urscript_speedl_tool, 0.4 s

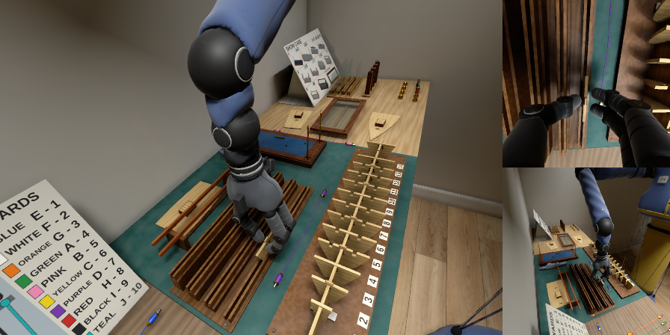R -21 441 336, 9 99 -6, 85 -11 -52, 16, tips 0 -20 176, 15 18 178, -15 18 178. Base. Camera 509, -7 59 80, 99 12 0

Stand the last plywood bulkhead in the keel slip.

speedl(in_tool([0.001, -0.002, 0.018, 0.00, 0.00, 0.00]), a=5)
rq_move(228)
set_thumb([0.000, 0.000, 0.000])
set_index([0.000, 0.000, 0.000])
set_middle([0.000, 0.000, 0.000])
set_base([0.000, 0.000, 0.000])
